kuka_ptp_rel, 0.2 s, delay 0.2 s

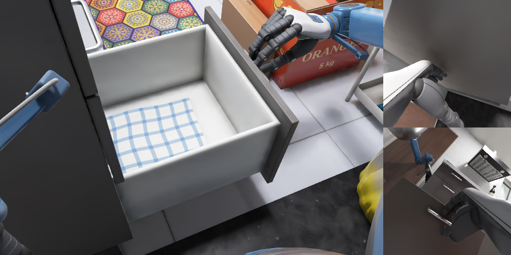R joints -25 34 37 55 135 -100 -117, 302 -646 325, 57 59 -57, 40 41 82, 33, tips 22 41 176, 34 95 178, 9 96 178, -14 59 90, -31 56 80. L joints 75 27 -101 133 33 -98 106, 508 -3 529, 0 0 -100, -100 0 0, 136, tips 21 16 175, 30 -149 177, 6 -149 178, -18 -150 173, -40 -147 146. Torso joints 34. Camera 236 22 911, 21 -56 -80, -93 -37 2

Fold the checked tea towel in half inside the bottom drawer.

R: PTP_REL {A1 -6.78, A2 -0.77, A3 3.08, A4 10.85, A5 -1.81, A6 8.05, A7 5.15}
R: GRIP(55.3)
R: SET_thumb({thumb_x -0.1, thumb_y -7.1, thumb_z -0.2})
R: SET_index({index_x 0.0, index_y 7.5, index_z -0.2})
R: SET_middle({middle_x 0.0, middle_y 7.5, middle_z -0.1})
R: SET_ring({ring_x 0.4, ring_y -1.0, ring_z 1.3})
R: SET_little({little_x -0.6, little_y -0.1, little_z 2.9})
L: PTP_REL {A1 -0.13, A2 0.00, A3 -0.15, A4 -0.14, A5 -0.20, A6 0.13, A7 0.01}
SET_torso({t1 1.8})
